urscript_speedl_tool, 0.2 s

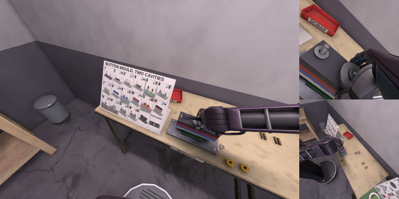R 219 437 268, 0 100 0, 43 0 90, 55, tips 13 6 104, 18 73 105, 3 75 105, -11 74 102, -23 73 92. Base. Camera 559, 0 72 69, 100 0 0

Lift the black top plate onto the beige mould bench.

speedl(in_tool([0.000, 0.000, 0.000, 0.00, 0.00, 0.00]), a=5)
rq_move(255)
set_thumb([0.013, 0.173, -0.057])
set_index([-0.004, -0.091, -0.016])
set_middle([0.000, -0.050, -0.006])
set_ring([0.001, -0.025, 0.000])
set_little([0.002, -0.011, 0.003])
set_base([0.000, 0.000, 0.00])
